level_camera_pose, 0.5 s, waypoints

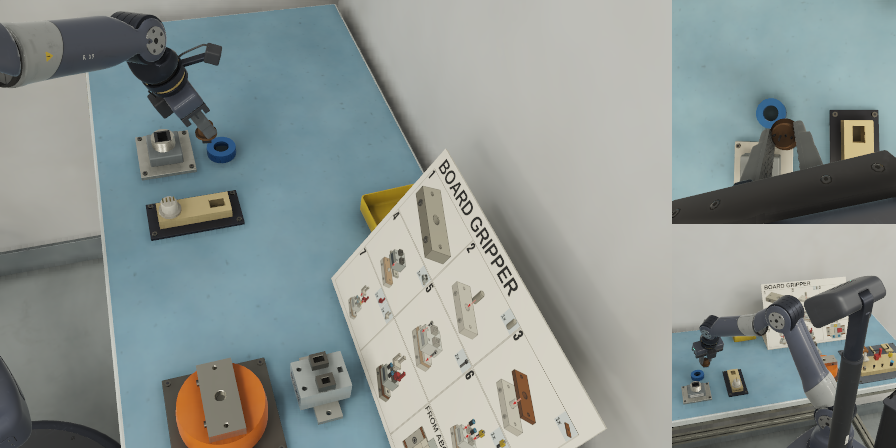R -178 783 880, 34 91 22, 54 1 -84, 26. Camera 892, 5 76 65, 100 -7 0
R456696470534591522554501416026

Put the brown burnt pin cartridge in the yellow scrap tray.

R502696455539591513531500405000
